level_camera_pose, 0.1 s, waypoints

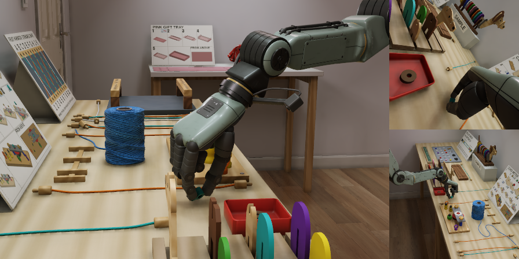R 10 291 858, -10 98 15, -82 0 -58, 4, tips 21 40 149, 21 72 150, 8 53 83, -13 49 75. Camera 318, 0 21 98, 100 -1 0
R503573465490598515418500442004t500500500i500500500m500500500r500500500

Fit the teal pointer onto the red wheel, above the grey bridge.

R503573464481594528419501442001t501503500i501497499m500500501r500499501
